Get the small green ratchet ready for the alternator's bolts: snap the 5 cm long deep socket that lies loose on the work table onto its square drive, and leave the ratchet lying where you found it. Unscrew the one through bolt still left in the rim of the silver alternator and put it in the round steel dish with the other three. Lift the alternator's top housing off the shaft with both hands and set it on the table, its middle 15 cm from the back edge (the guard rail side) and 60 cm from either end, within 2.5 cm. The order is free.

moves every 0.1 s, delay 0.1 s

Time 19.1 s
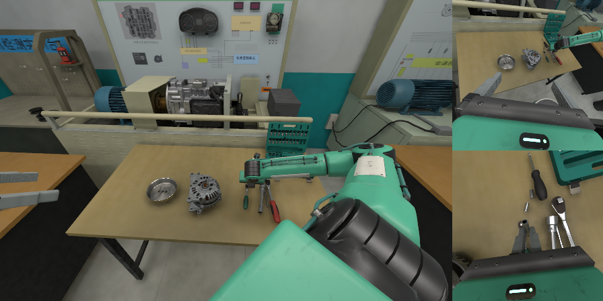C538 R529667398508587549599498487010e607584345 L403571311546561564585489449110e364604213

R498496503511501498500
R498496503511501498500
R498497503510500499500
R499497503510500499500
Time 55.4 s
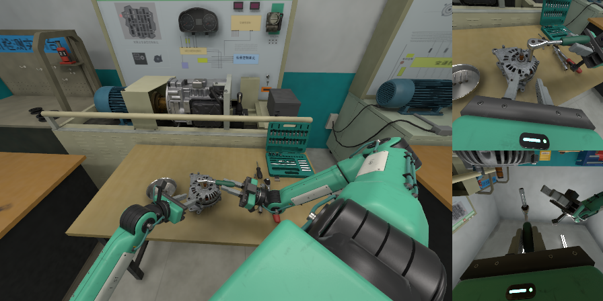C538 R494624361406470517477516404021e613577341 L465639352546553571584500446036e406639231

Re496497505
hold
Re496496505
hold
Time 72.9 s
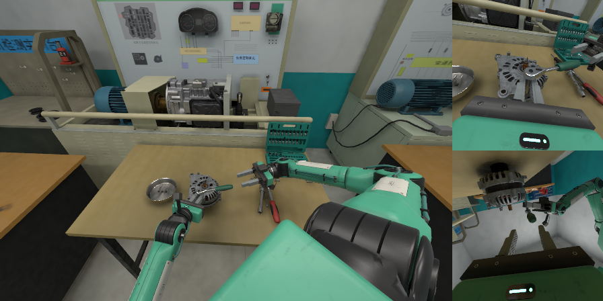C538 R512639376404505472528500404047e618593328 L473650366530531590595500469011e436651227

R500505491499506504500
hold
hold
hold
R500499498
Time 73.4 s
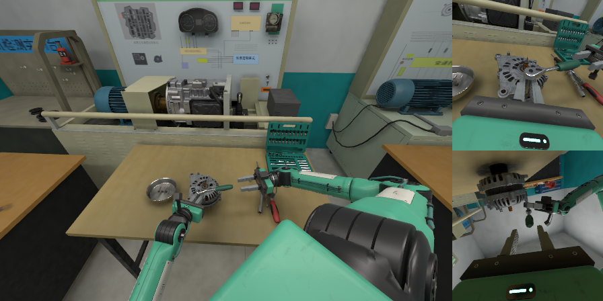C538 R512641373402500480520500402042e620598322 L473650366530531590595500469011e436651227

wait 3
R495499497
R490499495
R485499494
R482500493
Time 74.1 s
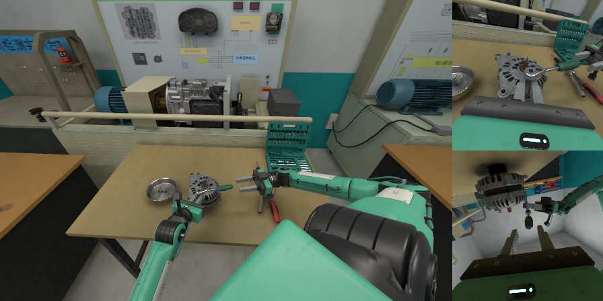C538 R510641372402500479521500402042e620599322 L473650366530531590595500469011e436651227

R480500493
R479499494
R479499495
R480499494
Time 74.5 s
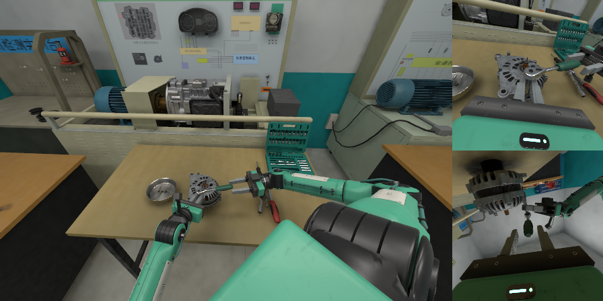C538 R500641370402500479521500402042e616604324 L473650366530531590595500469011e436651227

R480499494
R480499495
R483499496
R488499496
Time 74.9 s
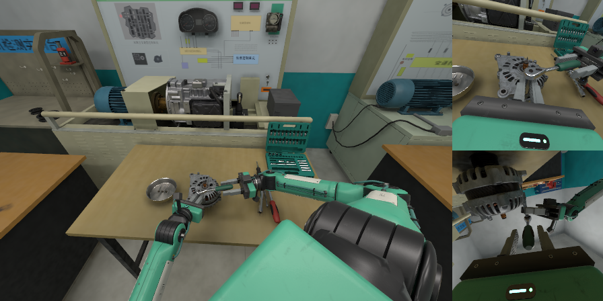C538 R492641368402500479521500402042e613607325 L473650366530531590595500469011e436651227

R494498497
hold
R500499499
hold
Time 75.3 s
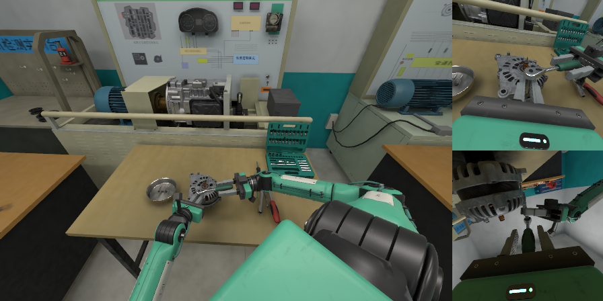C538 R489641368402500479521500402042e612608326 L473650366530531590595500469011e436651227

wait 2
R500499498500500500460
R500499498500500500460
R500498499500500500471
hold
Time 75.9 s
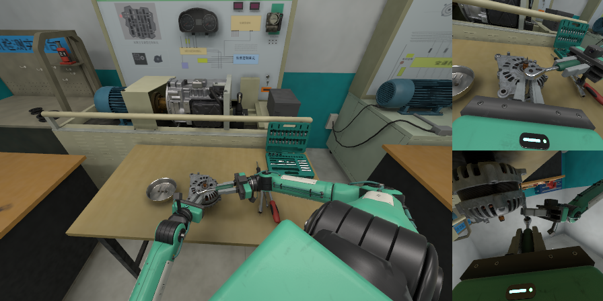C538 R489641367402500480520500402021e612608326 L473650366530531590595500469011e436651227

hold
hold
L500500498500500500519
hold
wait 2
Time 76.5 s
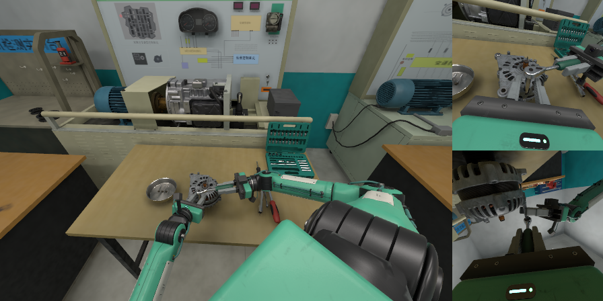C538 R489641368402500479521500402021e612608326 L473650366530531590595499469030e437651227

R500499498
hold
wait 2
L498498495
L496498488
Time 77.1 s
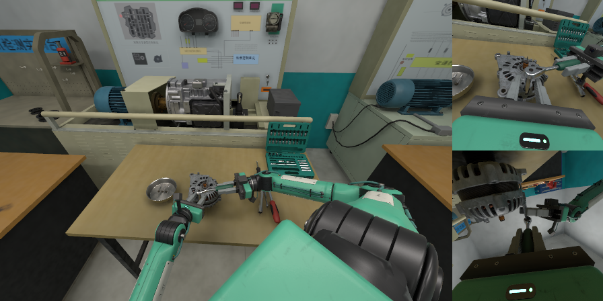C538 R489641367402500479521500402021e612608326 L473650366530531590595499469030e436651227

L494498481
R500500498 L490496475500501501500
R500501499 L485496476497503502470
R500501500500498500500 L478497481493505503500
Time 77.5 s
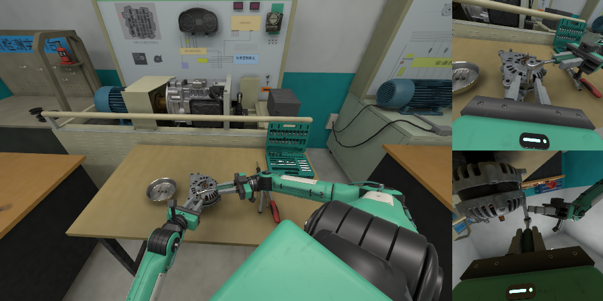C538 R489641368402500480520500402021e612608326 L469649357530532590595500468029e434653220

R499501501500496499500 L473497488490507504500
R499500502500495499500 L470497493489509504500e447479514
R499500502501495499500 L471497502488509505500e454475523
R499500502501495499500 L475497514488506505500e470473532
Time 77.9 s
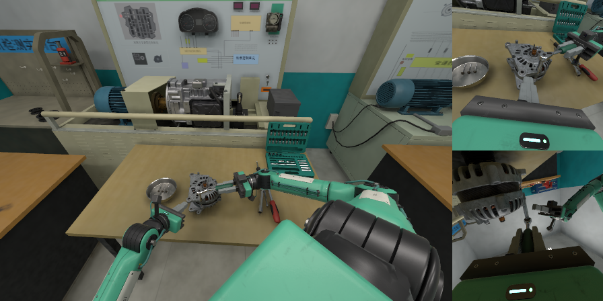C538 R489641369404499473527500404021e609609328 L456648354538549578590500457000e412645223

R499500502500495499500 L482498528489503505500e486472542
R499500502500495499500 L488499540489500505500e499471550
R499499501501495499500 L492501545491499505500e508471552
R499499501501496499500 L495502545492498504500
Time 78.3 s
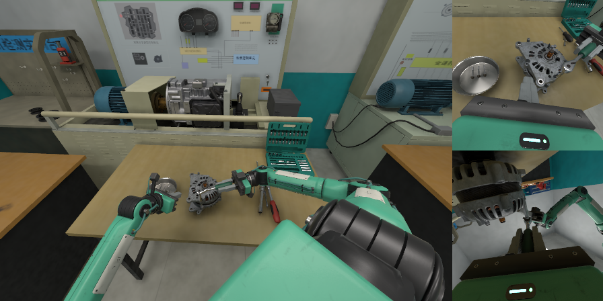C538 R488642370406499465535500406021e606610331 L450649370535564569589499455000e409633243

R499499501500496499500 L497505539494498503500
R499499501500495499500 L501508532497499502500
R499499501501495499500 L503512527498499502500
R499499501501495499500 L503513526499498501500
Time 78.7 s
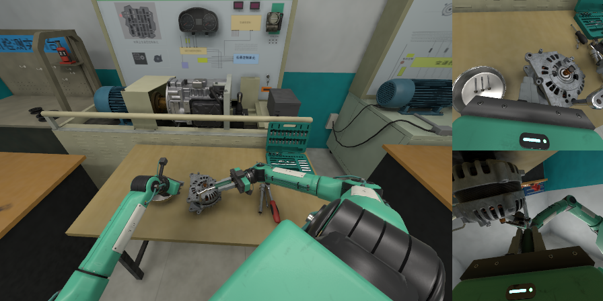C538 R488642371409500458542500409021e603610334 L450653385532570564590499456000e416623258

R499499502500495499500 L504512523499498501500
R498499502500495499500 L503510518
R498499501501496500500 L502506511
R498499501501496500500
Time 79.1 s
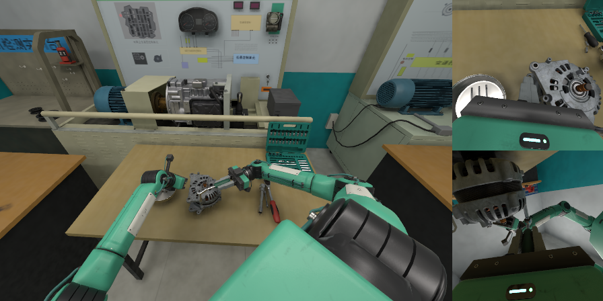C538 R487642372412500452548500412021e599611336 L451658393531571564591499457000e422618265

R498499501500496499500 L500499499
R499499501500497499500
R499499500501498500500
R500499499
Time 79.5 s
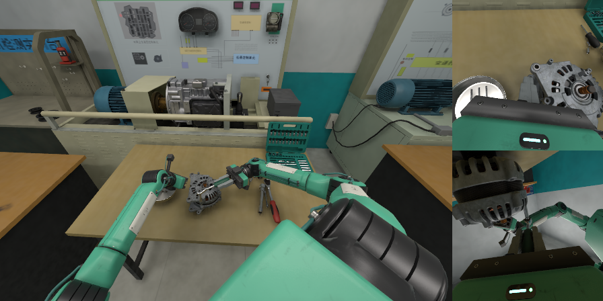C538 R487642373415499447553500415021e596612338 L451658394530570564591500458000e423617266

hold
hold
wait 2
R500501499
R500502499
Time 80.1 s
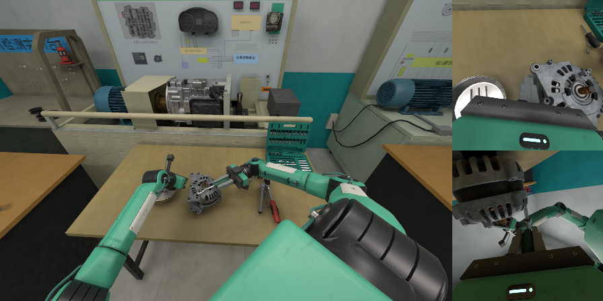C538 R487642373415499447553500415021e595613338 L451658394530570564591500458000e423617266

hold
hold
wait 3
R499500499501499499500
R499499499501497499500
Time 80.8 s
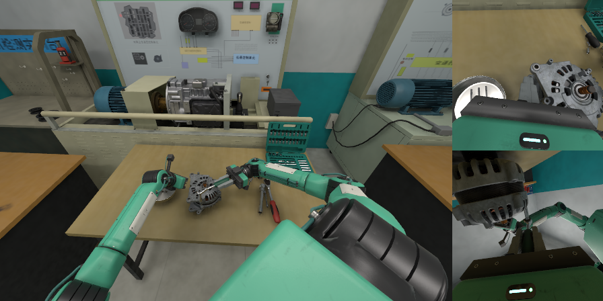C538 R487642373415499447553500415021e595613338 L451658394530570564591500458000e423617266

R498499500500496499500
R498499500500496499500
R498498500500496499500
R498498500501496499500
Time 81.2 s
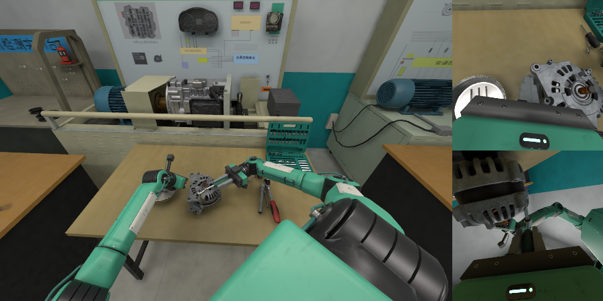C538 R486642374418499443557500418021e592614340 L451658394530570564591500458000e423617266

R498499500501496500500
R499499501500497500500
R499499501500497500500
R498499500501496500500
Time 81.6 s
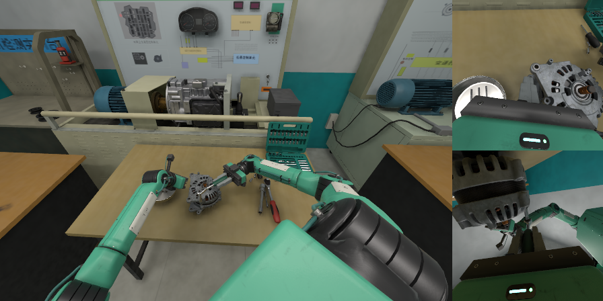C538 R486642375421500438562500421021e589614342 L451658394530570564591500458000e423617266

R498499500
R499499500500498499500
hold
hold
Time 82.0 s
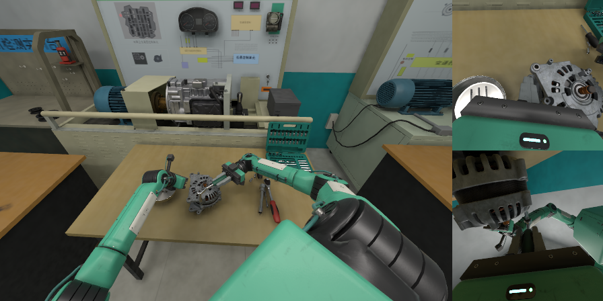C538 R485642375425500434566500425021e585615343 L451658394530570564591500458000e423617266

hold
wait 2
R500498498501501500500
R501497497501502500500
R502497496500504500500
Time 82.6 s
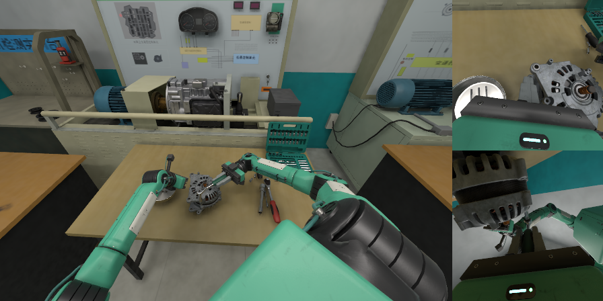C538 R485642375424500435565500424021e586615343 L451658394530570564591500458000e423617266

R502496495500507500500
R503497494500509500500
R504498493500510500500
R504498494500510501500
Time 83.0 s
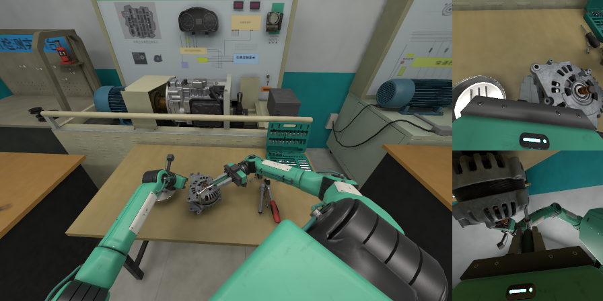C538 R486641374418500442558499418021e592613340 L451658394530570564591500458000e423617266

R503499494500509501500
R502500496500506500500
R501501497
R500501498
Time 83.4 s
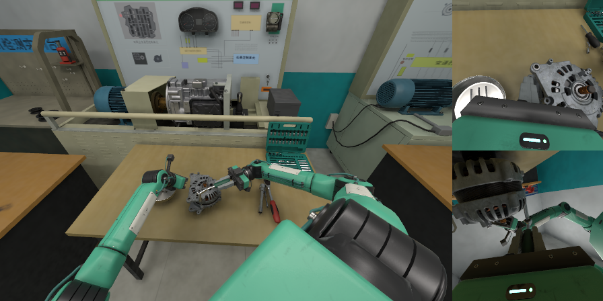C538 R487642372411500453547500411021e600611336 L451658394530570564591500458000e423617266

R500501499
hold
hold
R500500498501500499500
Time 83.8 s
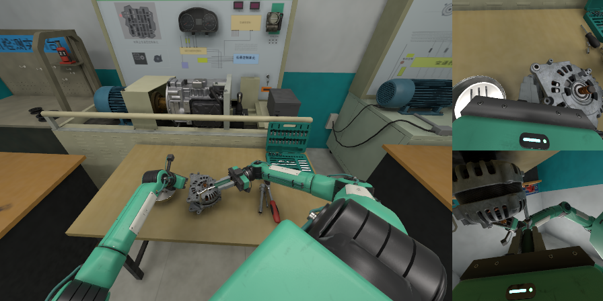C538 R487642372412499453547500412021e599611336 L451658394530570564591500458000e423617266

hold
hold
R500500499501498499500
R500500500501497499500
hold
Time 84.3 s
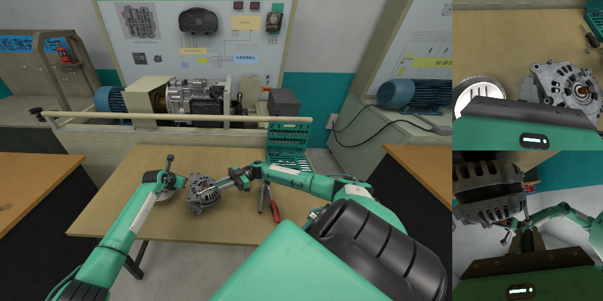C538 R487642372412499452548500412021e599612336 L451658394530570564591500458000e423617266

R501499500
R500499499500499499500
R499499498500498499500
R498499497
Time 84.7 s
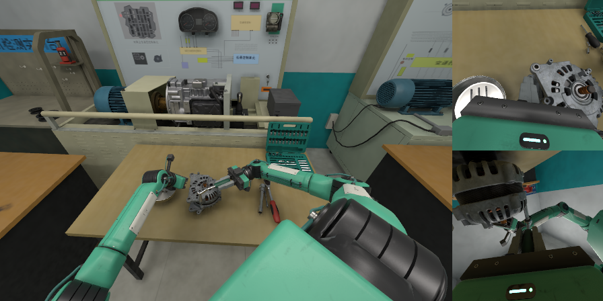C538 R487642372413499450550500413021e598612337 L451658394530570564591500458000e423617266

R498500497501499499500
R498499499501498499500
R499499501
R499500502
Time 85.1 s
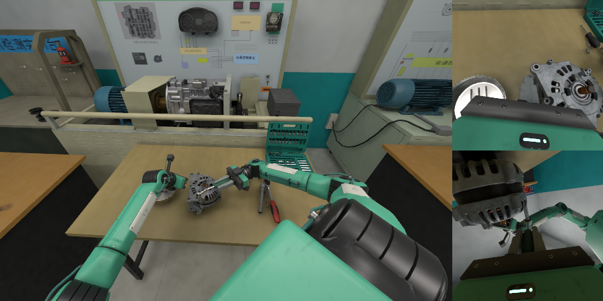C538 R487642373415500448552500415021e596612338 L451658394530570564591500458000e423617266

R499500503500499500500
R500499501
R501499498501499499500
R502499496
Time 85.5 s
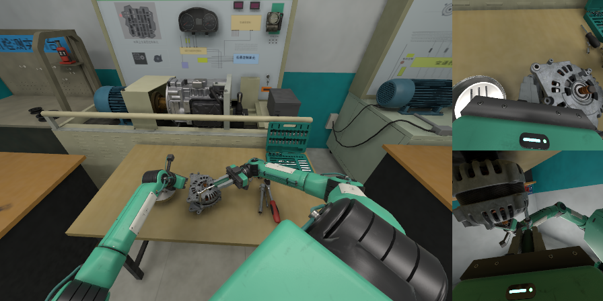C538 R487642373415499447553500415021e595613338 L451658394530571564591500458000e423617266

hold
R500499498
R498499500
hold
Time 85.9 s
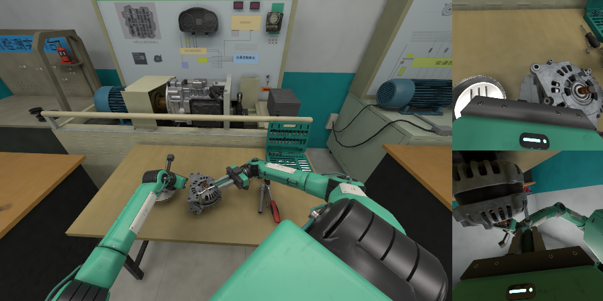C538 R487642373416499446554500416021e595613338 L451658394530570564591500458000e423617266

hold
R500499498501500500500
hold
hold
R499499499500499499500
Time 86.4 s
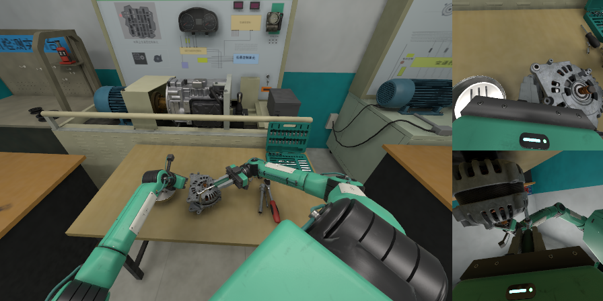C538 R487642373416499446554500416021e594613339 L451658394530570564591500458000e423617266

R498499499500498499500
R498499500500498500500
R498499500
R499499500501499500500
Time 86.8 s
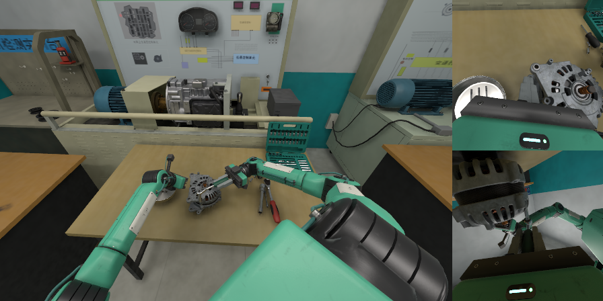C538 R486642374417499444556500417021e593613339 L451658394530570564591500458000e423617266

R501499499501498499500
R502499499
R503499500
R501499499500499500500
